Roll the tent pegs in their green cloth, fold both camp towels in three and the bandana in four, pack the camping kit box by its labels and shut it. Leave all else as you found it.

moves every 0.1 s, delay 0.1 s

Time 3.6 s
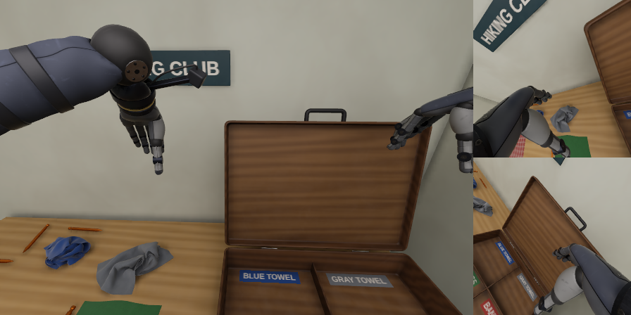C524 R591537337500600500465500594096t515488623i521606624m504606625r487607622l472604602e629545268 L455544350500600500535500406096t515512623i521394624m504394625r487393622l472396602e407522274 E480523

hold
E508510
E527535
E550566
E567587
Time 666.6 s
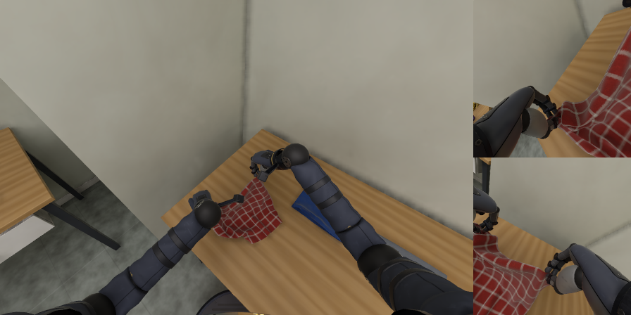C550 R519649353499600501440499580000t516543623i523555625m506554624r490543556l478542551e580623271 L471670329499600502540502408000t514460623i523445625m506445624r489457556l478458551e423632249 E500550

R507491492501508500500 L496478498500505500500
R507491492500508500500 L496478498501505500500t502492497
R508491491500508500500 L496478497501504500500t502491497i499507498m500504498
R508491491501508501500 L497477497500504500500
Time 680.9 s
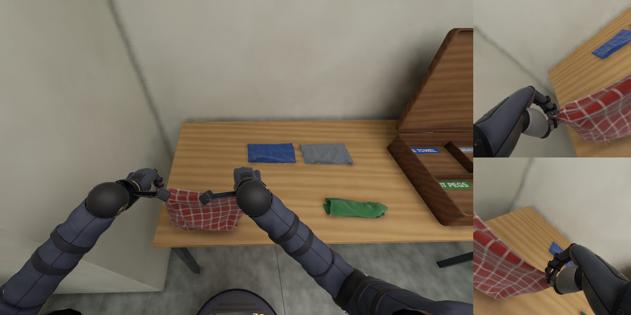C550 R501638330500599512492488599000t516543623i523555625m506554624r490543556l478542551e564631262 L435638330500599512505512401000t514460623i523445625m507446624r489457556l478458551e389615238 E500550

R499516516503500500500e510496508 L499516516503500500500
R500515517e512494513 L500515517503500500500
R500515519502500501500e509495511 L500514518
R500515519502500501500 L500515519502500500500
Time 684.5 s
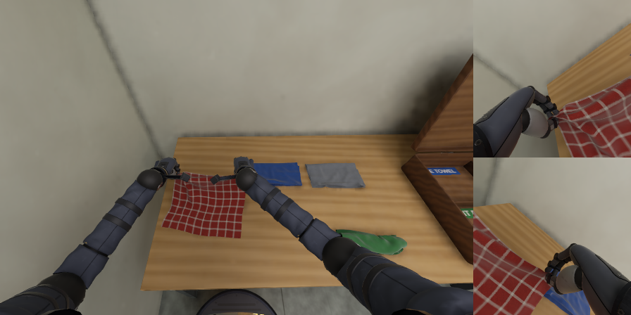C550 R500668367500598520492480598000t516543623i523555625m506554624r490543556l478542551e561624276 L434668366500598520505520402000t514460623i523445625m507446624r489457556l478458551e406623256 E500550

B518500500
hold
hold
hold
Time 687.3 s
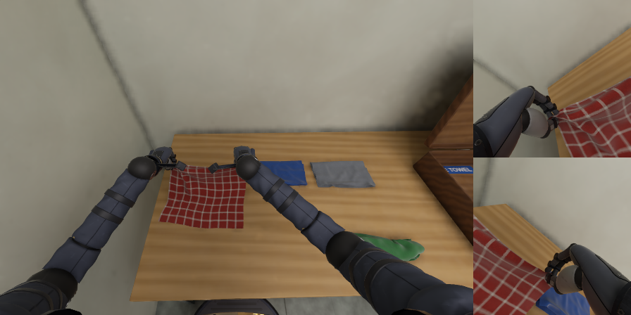C550 R500650367500598521492479597000t516543623i523555625m506554624r490543556l478542551e563622280 L434650366500598521505521402000t514460623i523446625m507446624r489457556l478458551e402620260 E500550

Re500517506 Le496516505
Re500516506 Le496516506
R500500500e500515506 Le497515506
Re499513506 L500500500e497513505
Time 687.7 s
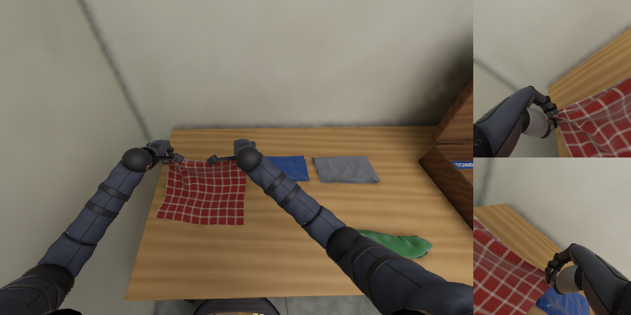C550 R500641367500598521492479597000t516543623i523555625m506554624r490543556l478542551e563620283 L434641366500598521505521402000t514460623i523445625m507446624r489457556l478458551e400618262 E500550

Re499511505 Le498511504
Re499509504 Le499509504
R500500500e499507503 Le499507503
Re500505502
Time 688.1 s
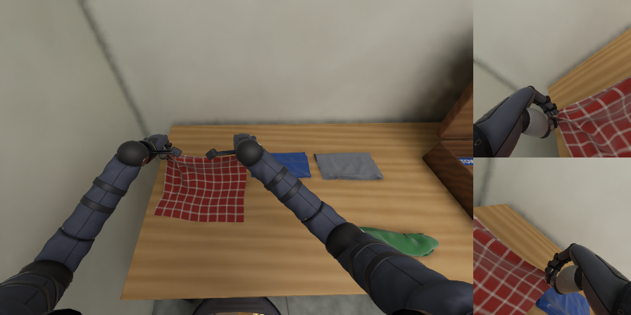C550 R500636367500598521492479597000t516543623i523555625m506554624r490543556l478542551e562619284 L434636366500598521505521402000t514460623i523446625m507446624r489457556l478458551e400617264 E500550

hold
hold
R500502501 L500502501
R500508506499500500500 L500508506499500500500
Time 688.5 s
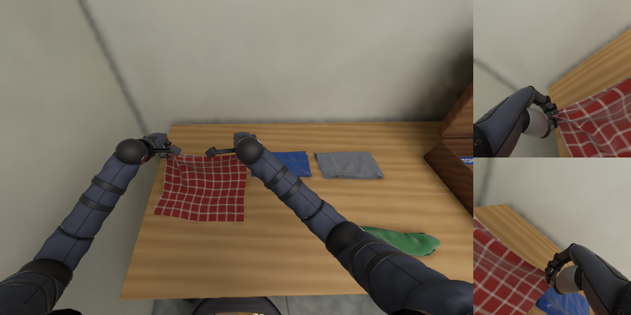C550 R500636368500598521492479598000t516543623i523555625m506554624r490543556l478542551e562619285 L434635367500598521505521402000t514460623i523445625m507446624r489457556l478458551e400617264 E500550

R499514511498500500500 L500515512498500500500
R499517515498500500500 L500518515498500500500
R500518515498500500500 L499517515498500500500
R500517514498500500500 L499517514498500500500
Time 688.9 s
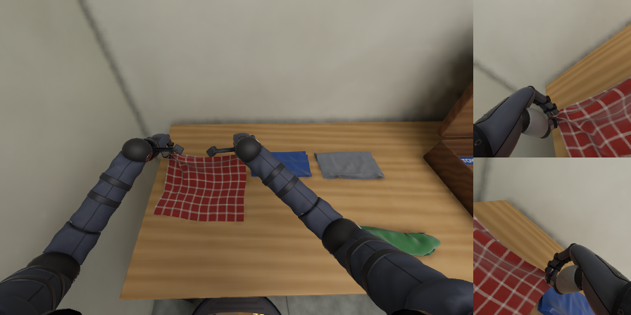C550 R500643373500598517492483598000t516543623i523555625m506554624r490543556l478542551e560618286 L434643372500598517505517402000t514460623i523446625m507446624r489457556l478458551e403617268 E500550

R499516514498500500500 L500516514498500500500
R499516514498500500500 L500517514498500500500
R500517514498500500500 L500517515498500500500
R501516513498500500500 L499516513498500500500
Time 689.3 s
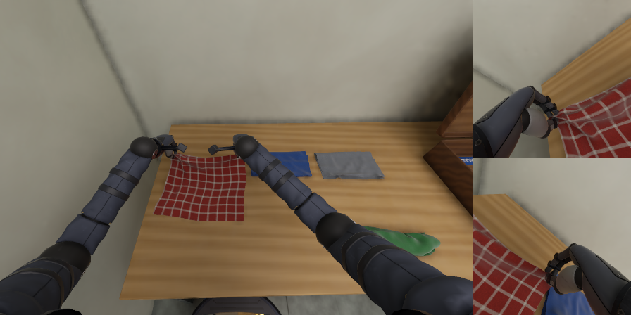C550 R500650379500599514492486599000t516543623i523555625m506554624r490543556l478542551e557615289 L434650379500599514505514401000t514460623i523446625m507446624r489457556l478458551e407617273 E500550

R500514511498500500500 L500514511498500500500
R500513510497500500500 L500513509497500500500
R501513510497500500500 L499513510497500500500
R501514510498500500500 L499514510498500500500
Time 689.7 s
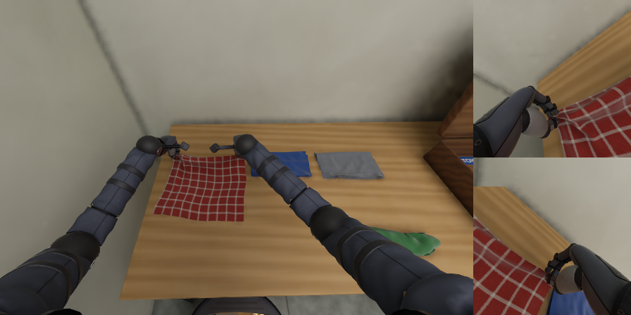C550 R500656384500600509492491599000t516543623i523555625m506554624r490543556l478542551e553613292 L434656383500600509505509401000t514460623i523446625m507446624r489457556l478458551e410616278 E500550

R501514510498500501500 L499514510498500500500
R501514510497500500500 L499514510497500500500
R500514509497500500500 L500513510497500500500
R500513508497500500500e492490510 L500513508497500500500
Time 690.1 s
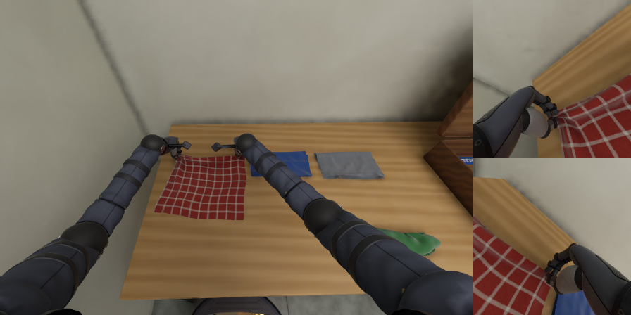C550 R500663388500600505491495600000t516543623i523555625m506554624r490543556l478542551e549609295 L433663387500600505505505400000t514460623i523446625m507446624r489457556l478458551e414614283 E500550

R501512507497500500500e494489510 L500512507497500500500
R500510507497500500500e493487510 L499511507497500501500
R501510505497500500500e492488509 L499510506497500500500
R501506503 L500506503
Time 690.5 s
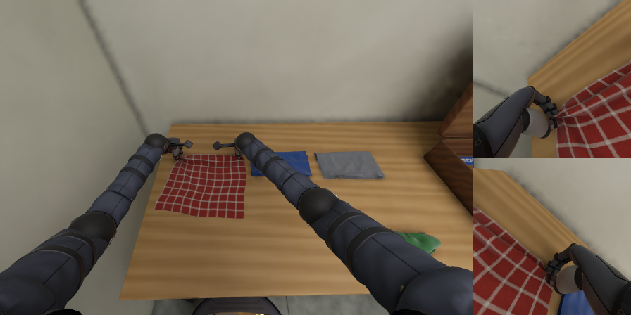C550 R500667391500600500491500600000t516543623i523555625m506554624r490543556l478542551e545604300 L433667391500600500504500400000t514460623i523446625m507446624r489457556l478458551e417611288 E500550

Lm499505498
R501503500
hold
hold
R500503502t500503499i500500499m500500499r500499501l500499501 L499503502t502496498i500501499m500501499r500501502l501501501
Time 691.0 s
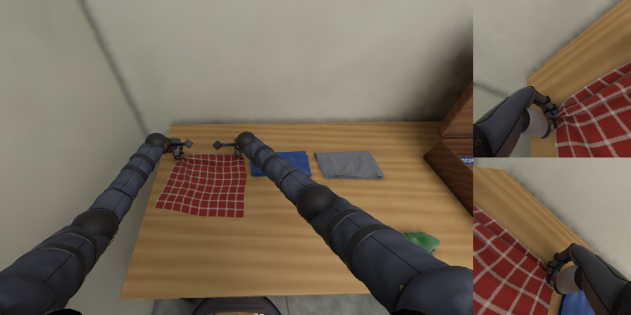C550 R500667392500600500491500600000t516543623i523555625m506554624r490543556l478542551e545603301 L433667391501600500504500400000t514460623i523446625m506446624r489457556l478458551e418611289 E500550

R500503505t499494501i500505500m500506501r500498506l501497503 L499503504t502504500i500495500m500495500r500501504l500501503
R500503506t499487502i500509501m500510502r500499506l501498507e496491506 L499503506t501509501i500490501m500490501r501503507l501503506
R501503505t499486502m500509502r500499504e498491506 L499502506t501510501i500489501m500490501r500502507l501502506
R501503503t499487502r500500502l500500504e498495503 Lt500509501i501490501m500492501r500501505
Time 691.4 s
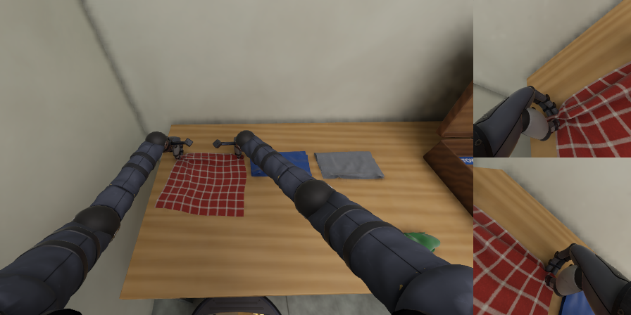C550 R500667394500600500491500600012t516535623i523563625m506563625r490541562l479539557e543600303 L433668393501600500504500400014t515467624i523439625m506438625r490460563l479461557e419610291 E500550

Rt499489501r500500502 Lt500507501i501493501
R501504499t499490501r500500502l500500501 Li501495501m500497501r500500502l500500501
Rr500500502 L500503500l500500501
Lt501496500i499500500m500501500
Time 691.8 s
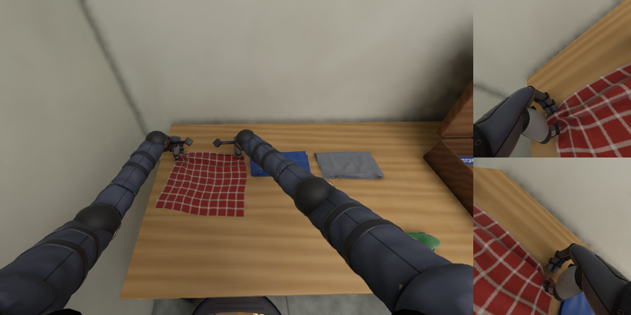C550 R500667394500600500491500600021t515528624i523564626m506564626r490541565l478539559e543599303 L433667393500600500504500400023t515472624i524433625m506434625r490460566l479461559e419610291 E500550

Rt500491501i500504500m500504500r500499501 Lt501493499i499502499m500502499r500500499l500500499
R500504501t500484500i500510500m500510499 L500503502t501496499i500500499m500500499l500500499
R500504504t500483500 L500503504t500505500i500495500m500495500l501500500
R500504505t500486500 L500503506t500512501i501491501m500491501r500500501
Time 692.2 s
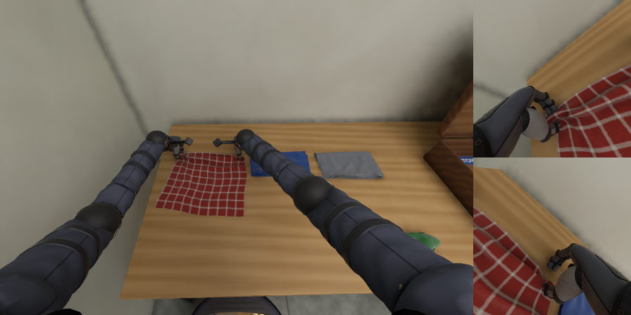C550 R500667395500600500491500600041t515517624i523572626m506573625r490540566l478539559e541598304 L433667394500600500504500400021t515469623i523433624m506433624r490460565l479461559e420609292 E500550

R500504505t501492500m500502500e493490505 L500503506t500512501i500492501m500492501l500500501
Rt501497500 Lt500511501i500494501m500494501
Rt501500500i501502500 Lt500508500
Rt501503500 Lt500506500i500497500m500497500
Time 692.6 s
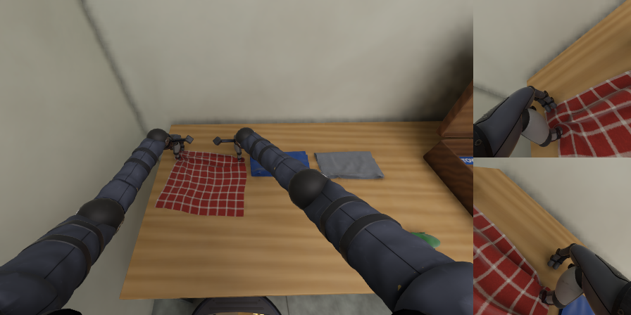C550 R500667397500600500491500600048t515510624i523573625m506574625r490540566l478539559e539595305 L433667396500600500504500400041t515481624i523426626m506426625r490460566l478461560e421608294 E500550

Rt501504501
Rt501506501
Rt501507501 Lt501497500i500501500m500501500
R500504501t501508500e502496503 Lt501491499i500505499m500504499r500499498l501499498
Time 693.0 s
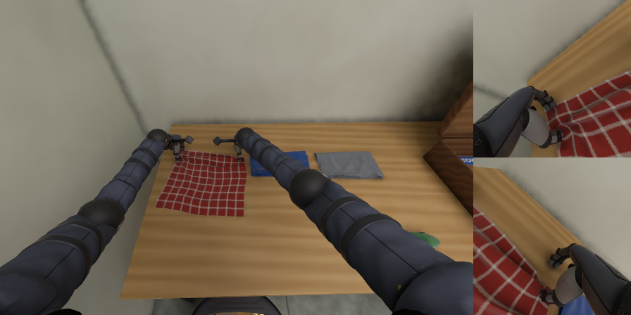C550 R500667397500600500491500600047t515513625i524575625m506574625r490540566l478539559e539595306 L433667396500600500504500400044t515483624i523424625m506424625r490460566l478461560e421608294 E500550

Rt501508500e504493504 Lt501486498i500507499m500507499r500500497
Rt501508499 Lt501487498r500500497l501499497
Re503495503 Lt500493499i500504500r500500497
Rt501506499 Lt500499500r500500497l500500498
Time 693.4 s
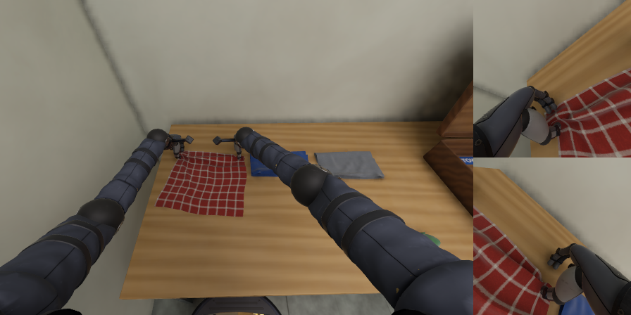C550 R500667397500600500491500600041t515519624i524575625m506574625r490540566l478539559e541592307 L433667396500600500504500400023t516470622i524431624m506431624r490460563l479460556e421608293 E500550

Rt501505500e503494503 Lt499502501r500500497l500500498
Lt500503501r500500497l500500498
Rt500502500e501493503 Lt500503501m500500501r500499499
R501504500t500495500i499506500m500506500 L499503501t500503501i500499501
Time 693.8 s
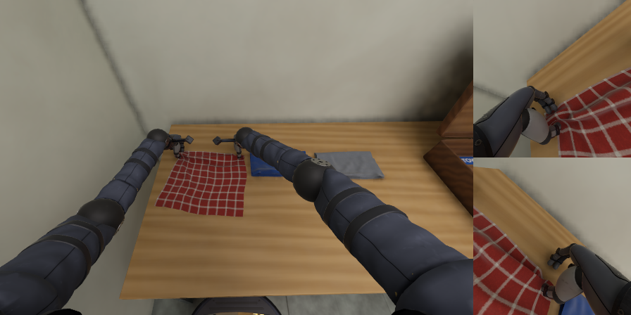C550 R500667397500600500491500600038t515522624i524575625m506574625r490540566l478539559e541589309 L433667396500600501504500400025t515471623i524432625m506431624r490460560l479460554e421608293 E500550

R501504503t500487500i499511500m500511500 L499503503t500508501i500494501m500495501r500500501l500500502
R499504504t500485500i500509500 L500503505t499515501i500487501m500487501r500500504l500501504
R499504504t500486500 L500503506t499518501i500484501m500484501l500500503
R499503503t500489500e467496492 L499503505t500515500i500486500m500487500r500500504l500500503
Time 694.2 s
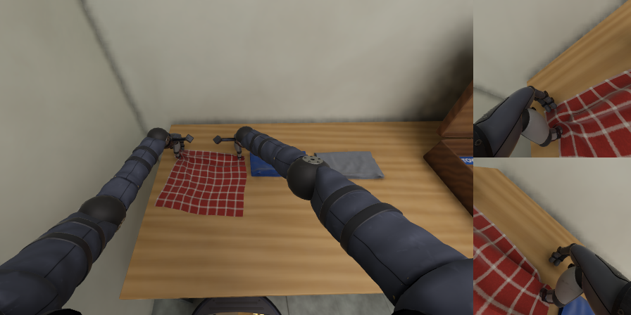C550 R500667399500600500492500600061t515509624i524585625m506585625r490540566l478539559e535588308 L433667398501600500504500400048t515484624i523421626m506421625r490459563l478461557e422606296 E500550

Re475497493 Lt500511500i500490500m500491500
Lt500507499i500493499m500494500r500500502
Rt499499500 Lm500495500
Rt499500500 Li500497499m500497500l501501501
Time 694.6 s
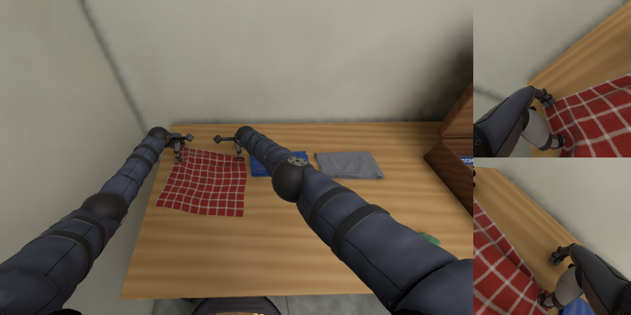C550 R500667399500600500492500600067t515504624i524585625m506585625r490540566l478539559e529587307 L433667399501600500504500400067t515495624i524411625m506413625r490460566l478460559e423605296 E500550

Rt499501500 Lt501494500i500502500m500502500l501500500
Rt499502500 Lt501487500i500506500m500506500r500500497l500500498
Rt499503500 Lt501483500i500508501m500507500l501500497
R500502500t499503501 Li500506501m500507500r500500497l501500497
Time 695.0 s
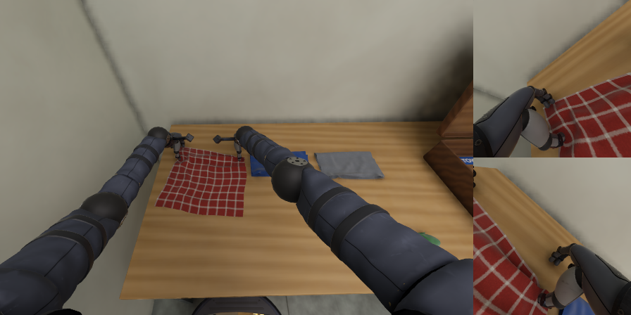C550 R500667399500600500492500600066t515504624i524585625m506585625r490540566l478539559e529587307 L433667399500600500504500400053t515485624i524416625m506418625r490460564l479461557e423605296 E500550

R499496502t499504501e521499506 L500497499t500493500i500505500m500505500r500500497
R500490501t500504501e540496513 L500490498t500499500r500500497l500500498
R502488494t500502500e545493514 L500485495t499507501m500499501r500500499l500500499
R501488485500501501500 L500487488500503500500t499513501i500495500m500492501r500500505l500500504
